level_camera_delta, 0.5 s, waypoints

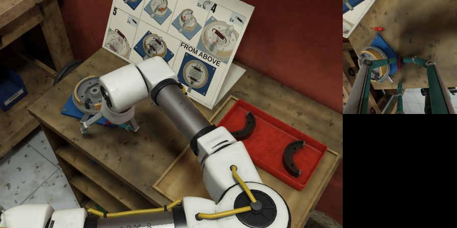R -150 834 592, -19 90 38, -9 37 -92, 66, tips 0 -17 200, 16 9 199, -71 41 200. Base. Camera 858, 0 81 59, 100 0 0

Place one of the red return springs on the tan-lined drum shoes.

R500503502500500500492t500507500i494497500m500500500 B500500500
